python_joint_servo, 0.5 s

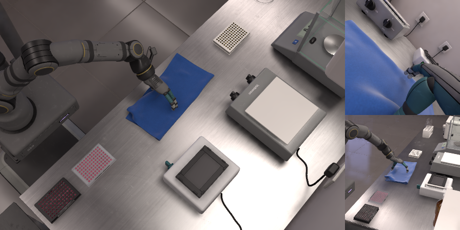R joints -46 36 20 93 106 -55 -69, 409 395 919, 18 -1 -98, 98 -5 18, 81, tips 13 -20 98, 18 95 101, 3 95 101. Torso joints 533. Camera 862 -77 2295, -26 30 -92, 74 67 1
arm.servo_j([-0.805, 0.632, 0.344, 1.631, 1.850, -0.964, -1.198])
arm.gripper.move(0.081)
arm.move_thumb(0.013, -0.020, 0.098)
arm.move_index(0.018, 0.095, 0.101)
arm.move_middle(0.003, 0.095, 0.101)
torso.move(0.533)

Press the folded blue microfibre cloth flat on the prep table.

arm.servo_j([-0.862, 0.648, 0.341, 1.611, 1.885, -1.096, -1.098])
arm.gripper.move(0.077)
arm.move_thumb(0.013, -0.007, 0.105)
arm.move_index(0.018, 0.082, 0.106)
arm.move_middle(0.003, 0.082, 0.106)
